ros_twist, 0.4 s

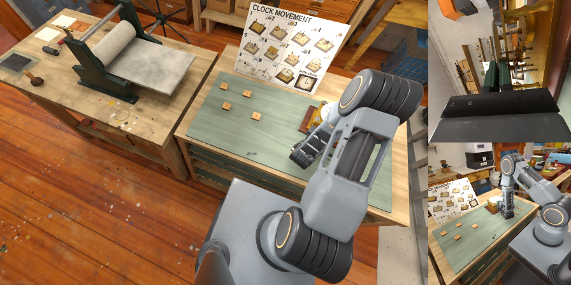R 525 -78 103, 92 -38 0, 0 0 -100, 6. Base. Camera -3 191 729, 40 17 -90, 39 -92 0

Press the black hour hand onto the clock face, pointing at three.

twist: {linear: {x: -0.065, y: 0.009, z: 0.008}, angular: {x: -0.18, y: 0.15, z: -0.16}}
gripper: {position: 0.027}
cmd_vel: {linear: {x: 0.000, y: 0.000}, angular: {z: 0.000}}
